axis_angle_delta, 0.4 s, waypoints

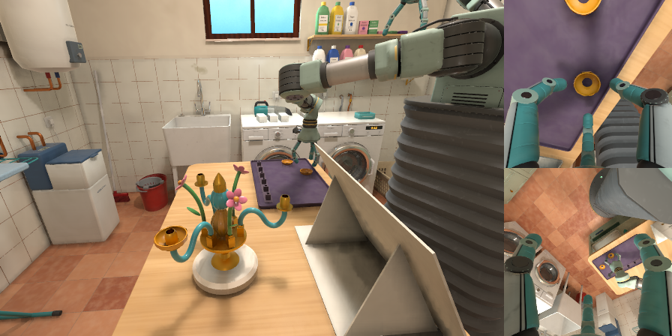R 362 -126 570, 0 0 -100, 0 100 0, 142, tips 0 -82 147, 71 41 147, -71 41 147. L 509 195 71, 0 0 -100, 48 -88 1, 73, tips 0 45 146, 38 -22 147, -39 -22 147. Base. Camera -266 885 452, 82 -44 -38, -48 -88 -2

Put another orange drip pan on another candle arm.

right position: 0.0 0.0 0.0; rotation: -0.76 0.65 0.03 0.1
left position: -0.1 0.2 -3.4; rotation: 0.67 0.22 -0.71 0.7; gripper: 7.3; thumb: 0.0 -0.1 0.0; index: 0.0 0.0 0.0; middle: 0.1 0.0 0.0
base: 0.0 0.0 0.0
